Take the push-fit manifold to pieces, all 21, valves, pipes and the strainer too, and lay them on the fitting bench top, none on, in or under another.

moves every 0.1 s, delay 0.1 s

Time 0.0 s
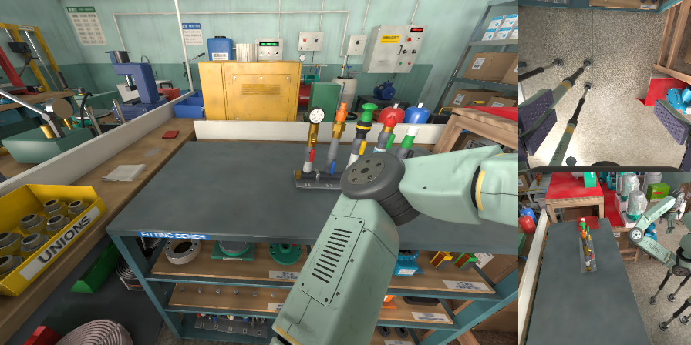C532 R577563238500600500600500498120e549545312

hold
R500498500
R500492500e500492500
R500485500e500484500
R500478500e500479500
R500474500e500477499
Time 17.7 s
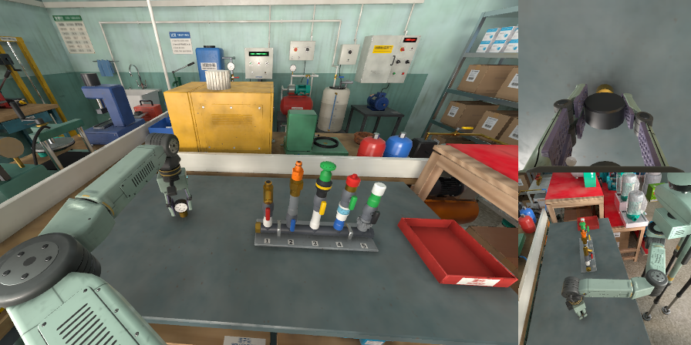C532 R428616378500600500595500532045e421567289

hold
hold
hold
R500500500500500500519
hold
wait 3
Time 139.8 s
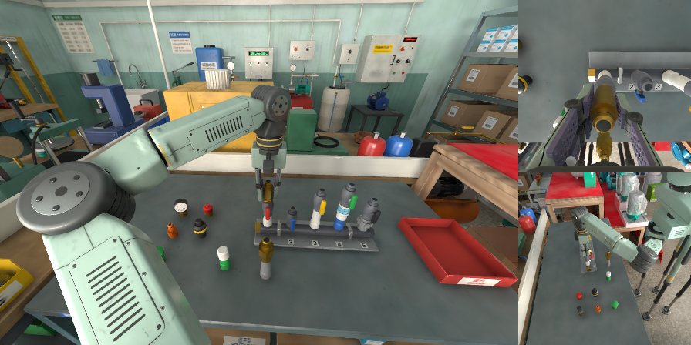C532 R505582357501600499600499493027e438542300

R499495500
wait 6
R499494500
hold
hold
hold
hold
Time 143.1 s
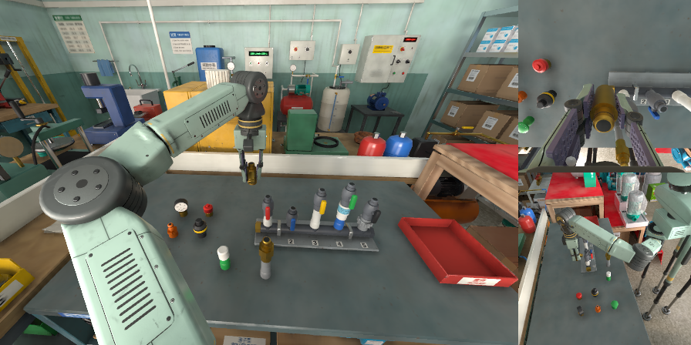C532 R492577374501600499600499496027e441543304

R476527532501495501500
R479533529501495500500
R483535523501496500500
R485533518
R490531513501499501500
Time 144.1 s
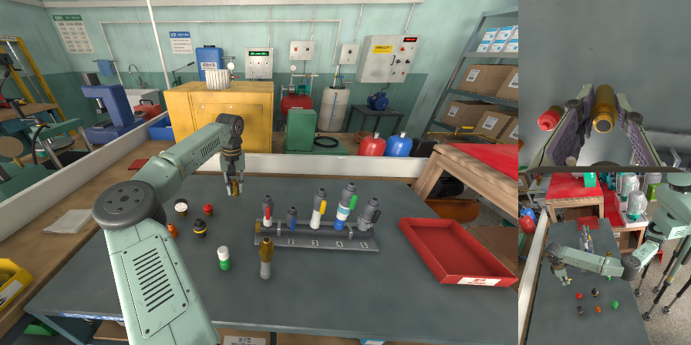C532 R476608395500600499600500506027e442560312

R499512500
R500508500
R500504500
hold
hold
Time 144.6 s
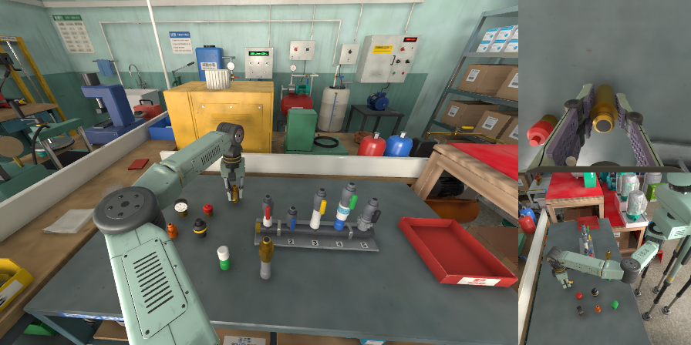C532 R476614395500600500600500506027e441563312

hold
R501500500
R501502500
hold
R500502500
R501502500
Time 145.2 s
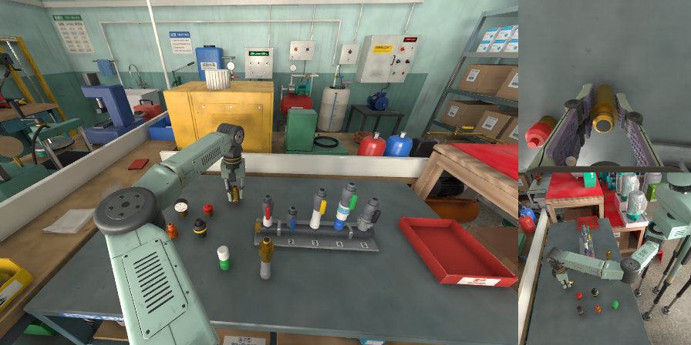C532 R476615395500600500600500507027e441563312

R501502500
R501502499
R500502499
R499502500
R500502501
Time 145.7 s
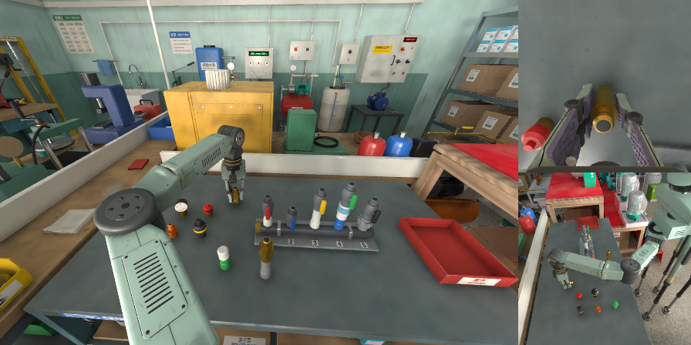C532 R476617395500600500600500507027e440564312

R500502501
R500502500
R500503500
R500500500
hold
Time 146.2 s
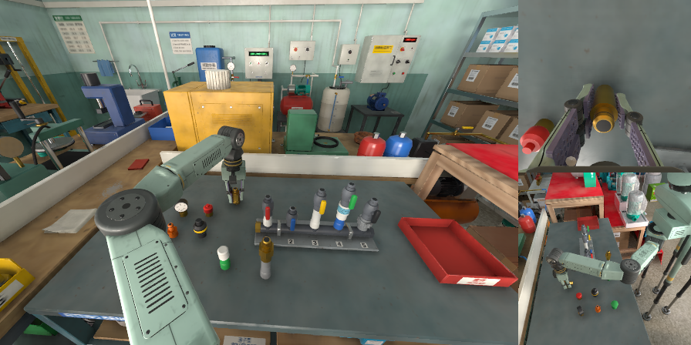C532 R476617395500600500600500507027e440564313

hold
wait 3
R500500500500500500522
hold
hold
hold
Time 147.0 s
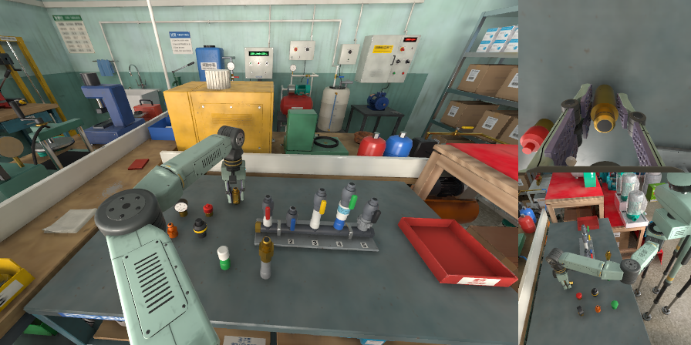C532 R476617395500600500600500507037e440564313

hold
hold
hold
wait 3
R501495500
R501488500
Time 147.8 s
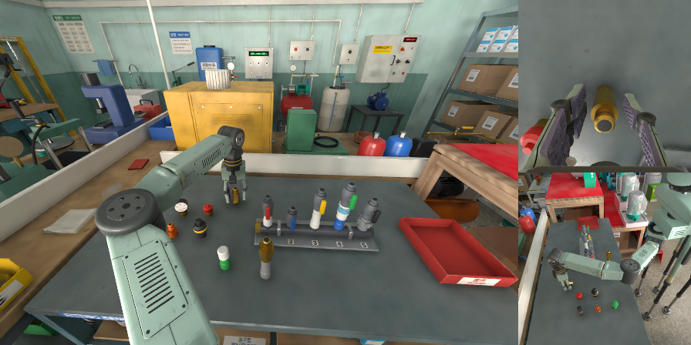C532 R476617395500600500600500507050e440564313

R501480500
R501475500
R501469501
R501463500
R505457497
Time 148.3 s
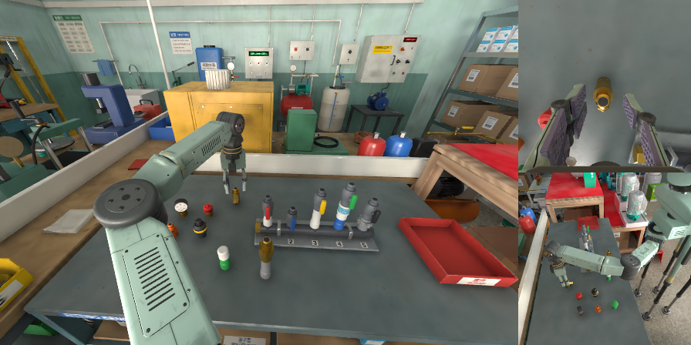C532 R477604395500600500600500507050e442559313

R511455492
R522461487500501500500
R531469483500502500500
R537477479500503500500
R541482475500503500505
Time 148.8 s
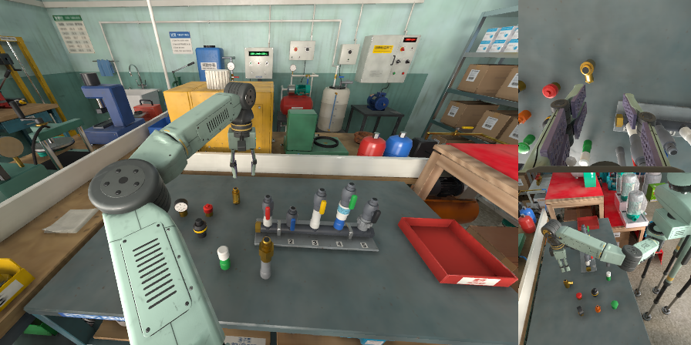C532 R488583389500600500600500504050e447548312

R543483475499503500500
R544482476499503500500
R543482478499503500500
R541482478500503499500
R541483479500503499500
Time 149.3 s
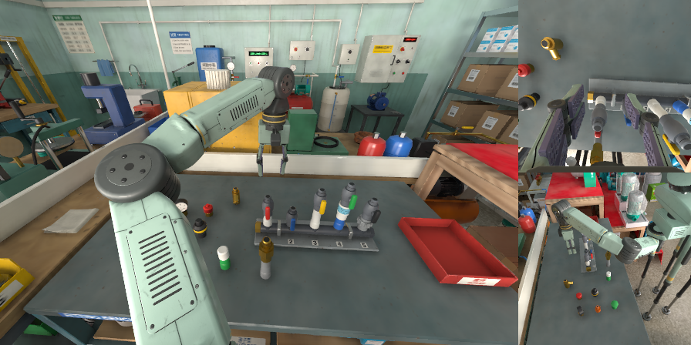C532 R511573376500600500600500499055e452541312

R540485480499503499500
R539487481499502500500
R539489482500502500500e521488504
R539490483
R538492484
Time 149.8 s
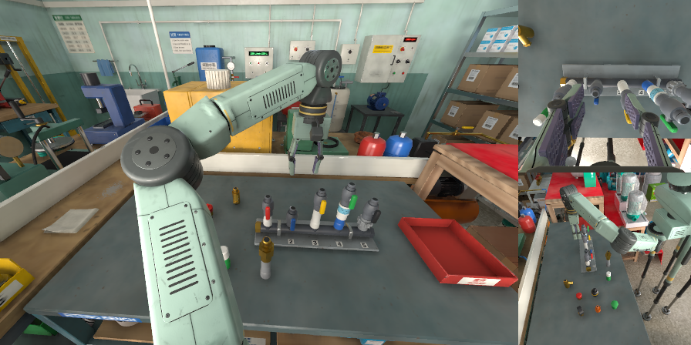C532 R533565365500600500600500494055e462535315

R536496485
R535499486e521502510
R532501489e521508513
R529502491
R527504491
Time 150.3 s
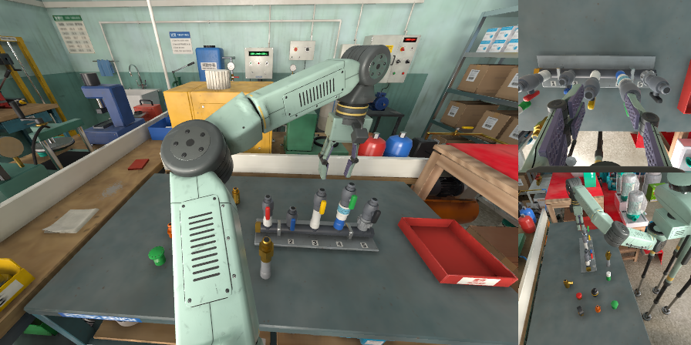C532 R552564357500600500600500494055e475534319

R524508491500501500500
R519514493
R512519496
R505519498
R500519499
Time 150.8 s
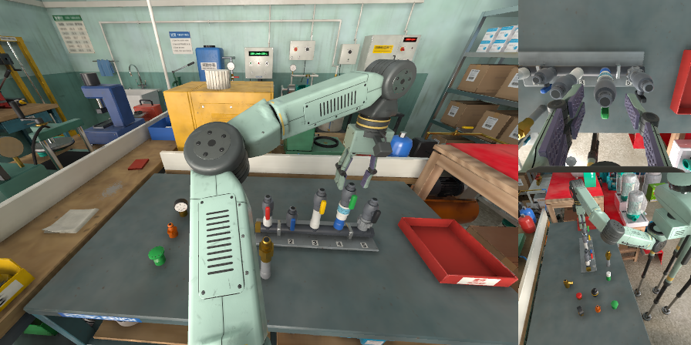C532 R562571354499600500600501493055e482536322

R499517500
R499516501
R500513500
R499511499
R499509499
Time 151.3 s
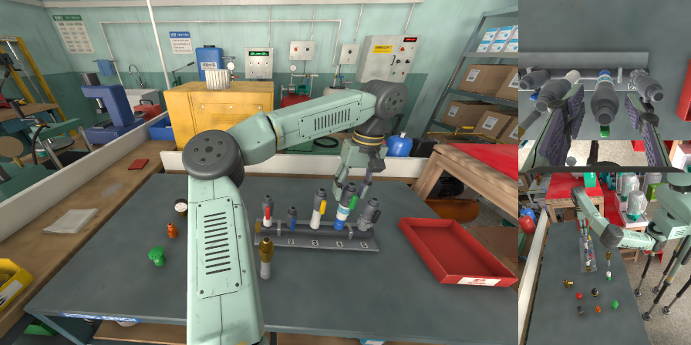C532 R562580354500600500600500493055e479540324

R500507500
hold
R500501500
hold
hold
R500500500500500500468
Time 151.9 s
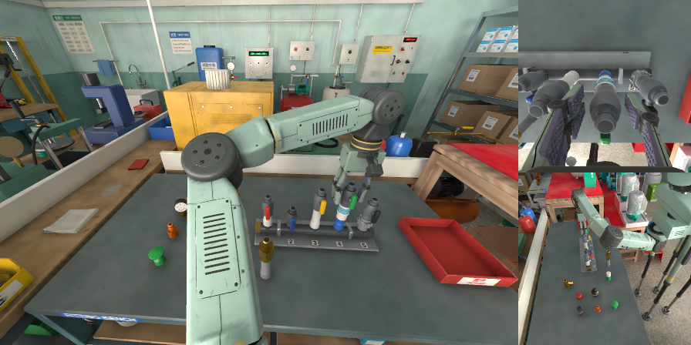C532 R562582353500600500600500493055e478541325

hold
R501499500
hold
hold
hold
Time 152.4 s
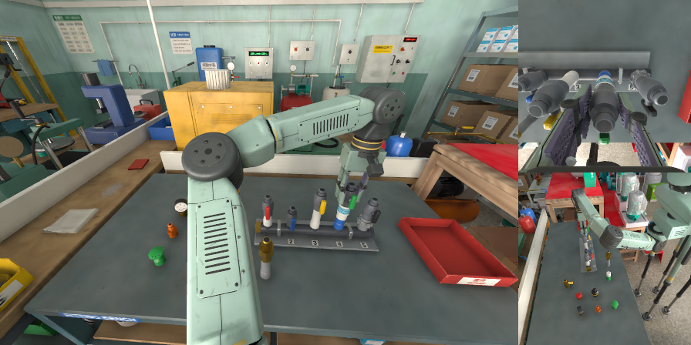C532 R562582353500600500600500493034e479541325

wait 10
R500499500
R500498500
hold
hold
R500497499
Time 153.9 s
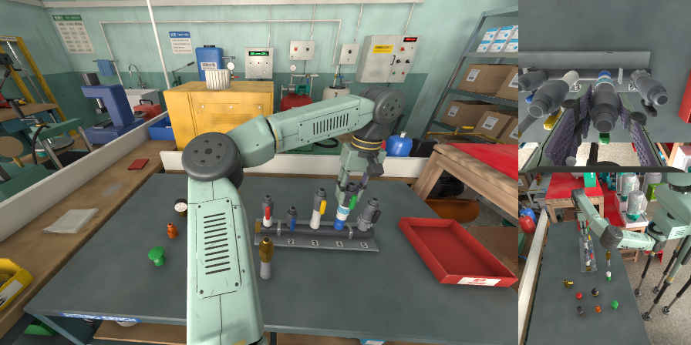C532 R562582353500600500600500493033e479541324

hold
R500496499
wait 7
R500495499
hold
hold
hold
hold
hold
R500495500
hold
hold
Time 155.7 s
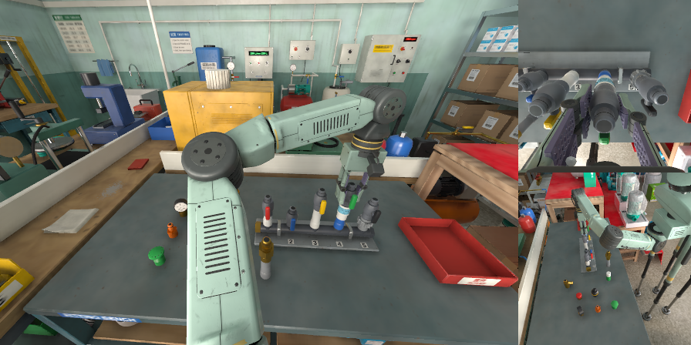C532 R562582353500600500600500493033e479541324

hold
hold
R500495499
hold
hold
hold
hold
R500495499
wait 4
R501495499
hold
hold
R501496499500500499500
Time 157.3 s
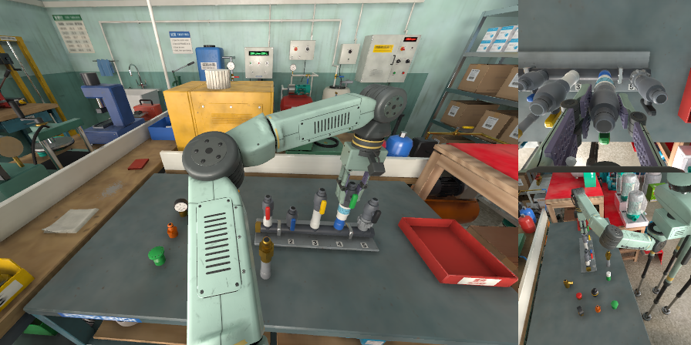C532 R562581353500600500600500493033e479541324

hold
hold
R500495499
hold
hold
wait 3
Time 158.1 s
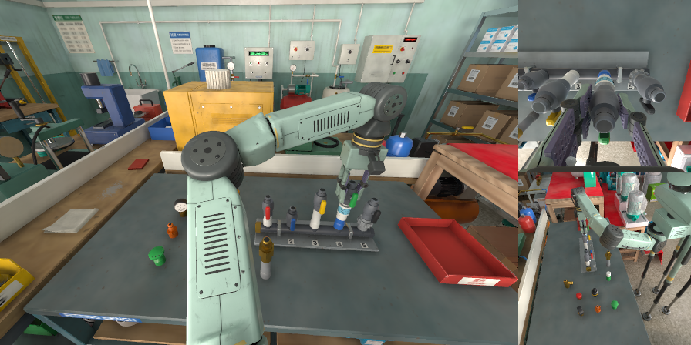C532 R562580353500600500600500494033e479540324

R500498499
R500497499
hold
hold
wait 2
R500499499
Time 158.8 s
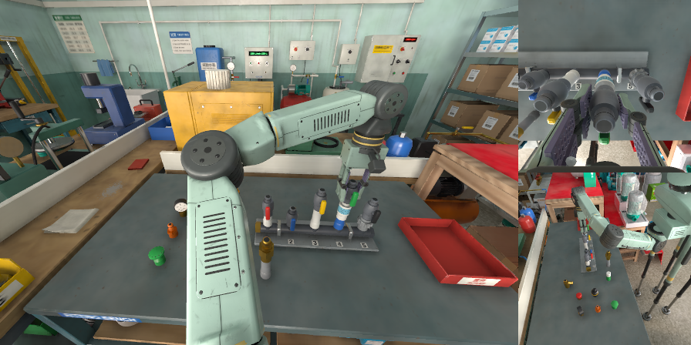C532 R562579353500600500600500493033e479540324

R500497499
R500496499
R500495500
R500494501
R499493500
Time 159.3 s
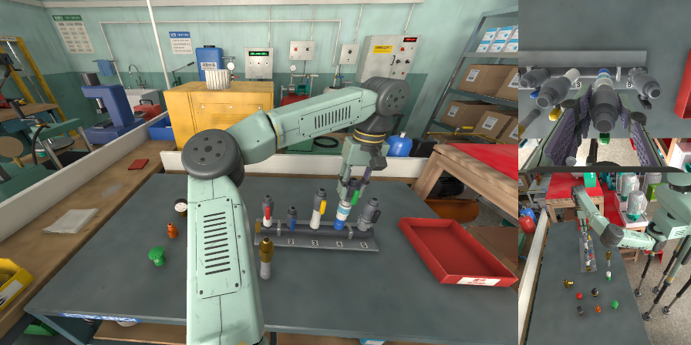C532 R562577353500600500600500493033e479540324

hold
hold
hold
R500494500
R500487500
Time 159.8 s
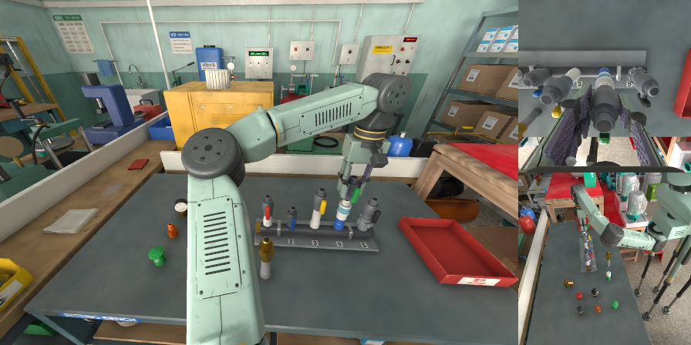C532 R562576353500600500600500493033e480539323

R499482500
R496479502
R486481504
R474486506
R463494509
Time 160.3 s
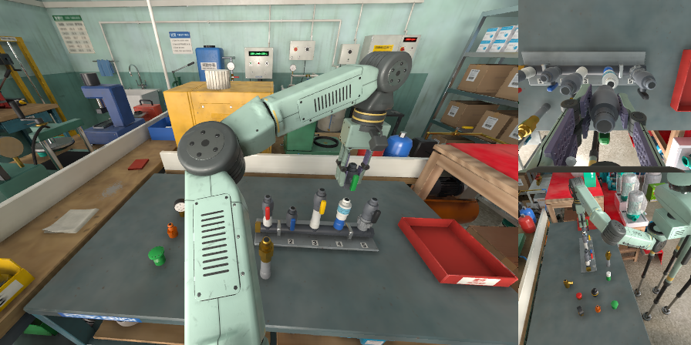C532 R557566354500600500600500493033e480535322

R456499511
R453501511e467503489
R453501510
R453501508500499501500
R450501509
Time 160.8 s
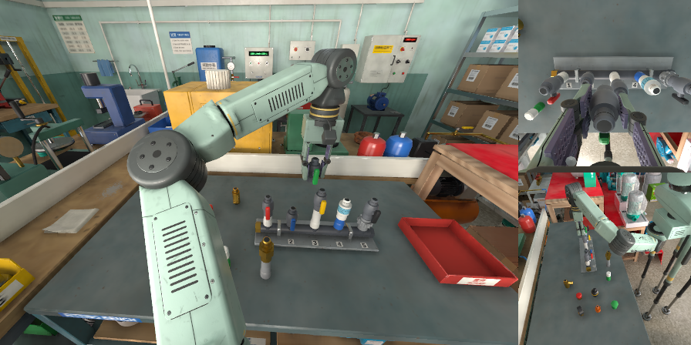C532 R533566360501600500600499494033e463537317

R451502509
R452505510499499500500
R453510511
R455514511500499501500
R455520511
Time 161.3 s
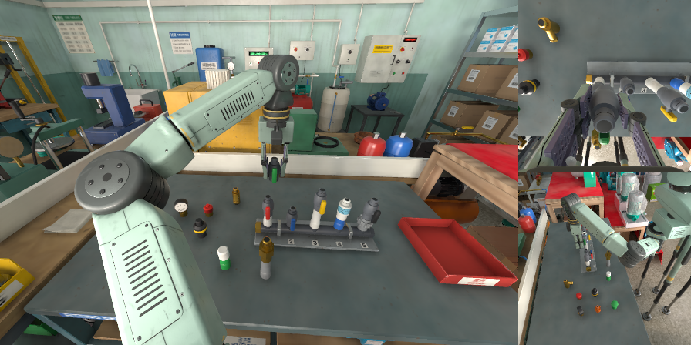C532 R507569365501600499600499495033e447543310

R458524509500499501500
R460527509500499500500e478507482
R464529508e481501480
R468531507501499500500
R472534506
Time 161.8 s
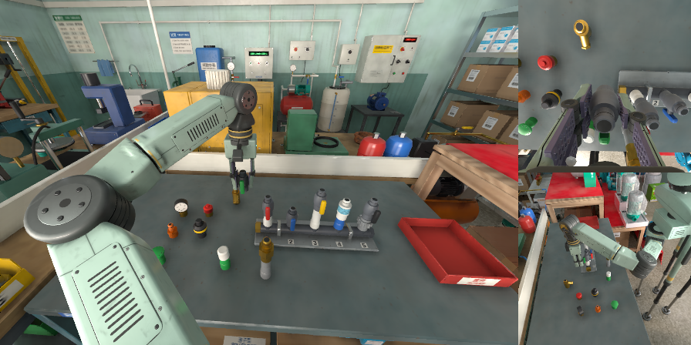C532 R485583370500600500600500497033e435548301

R478537505
R484536504
R489534503
R494531501
R498527500
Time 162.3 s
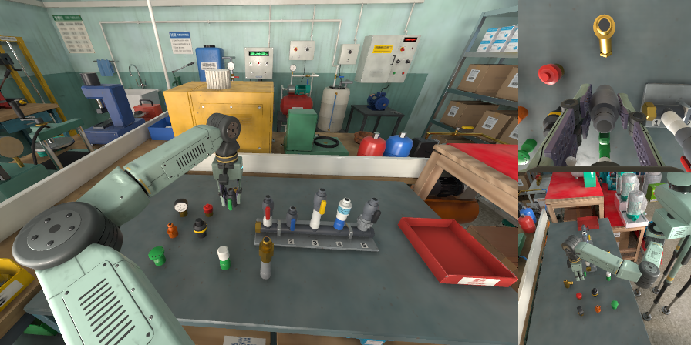C532 R475603372500600500600500497033e428559298

R500523500
R501519500
R500516499
R500511499
R500508500
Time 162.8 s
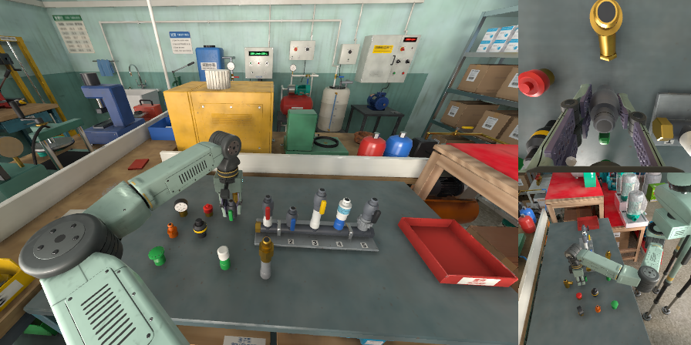C532 R475614372500600500600500497033e426565297

R500504500
hold
hold
hold
R501500500
R501501500
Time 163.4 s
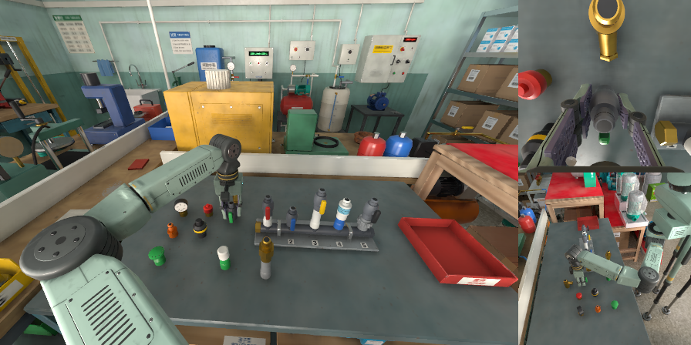C532 R475616372500600500600500497033e426566297

R500502500
R500502500
R500502500
hold
R501502500
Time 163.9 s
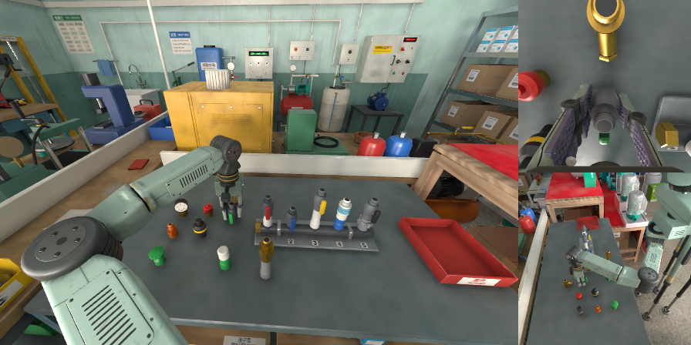C532 R475617372500600500600500497033e426567297

R501502501
R500502501
hold
R500500500
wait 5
R500500500500500500520
